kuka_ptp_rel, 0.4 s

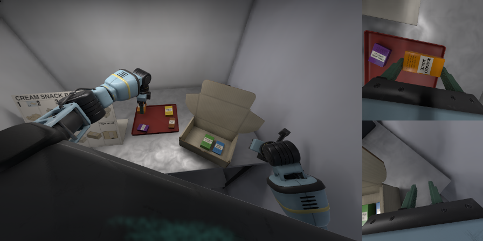R joints 29 22 -23 116 4 -91 39, 499 -244 81, 57 -12 -81, -20 -98 0, 30. L joints 83 34 -71 47 63 -88 123, 592 429 71, -7 19 -98, 93 36 0, 90. Torso joints 485. Base. Head 18 50. Camera 129 24 604, 61 20 -77, 31 -95 0

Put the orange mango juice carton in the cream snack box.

R: PTP_REL {A1 -0.01, A2 0.05, A3 0.07, A4 0.11, A5 0.06, A6 -0.02, A7 -0.01}
L: PTP_REL {A1 0.85, A2 2.30, A3 -2.56, A4 11.09, A5 1.70, A6 -2.91, A7 5.61}
L: GRIP(83.7)
